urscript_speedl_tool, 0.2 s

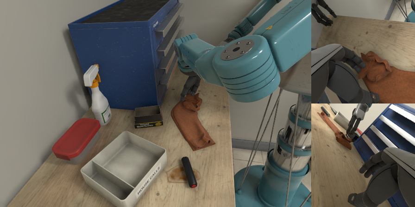R 275 451 942, -33 92 -21, -78 -39 -49, 51, tips 15 14 124, 21 79 125, 4 79 125. L 83 434 659, -30 95 -9, -53 -24 -82, 62, tips 15 -9 124, 21 -85 125, 4 -86 126. Base. Camera 512, -5 57 82, 100 9 0

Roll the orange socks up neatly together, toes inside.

speedl(in_tool([0.000, 0.000, 0.000, 0.00, 0.00, 0.00]), a=5) # right
rq_move(121) # right
set_thumb([0.000, 0.000, 0.000]) # right
set_index([0.000, 0.000, 0.000]) # right
set_middle([0.000, 0.000, 0.000]) # right
speedl(in_tool([-0.001, -0.043, -0.012, -0.05, 0.00, 0.01]), a=5) # left
rq_move(89) # left
set_thumb([0.000, 0.000, 0.000]) # left
set_index([0.000, 0.000, 0.000]) # left
set_middle([0.000, 0.000, 0.000]) # left
set_base([0.000, 0.000, 0.00])
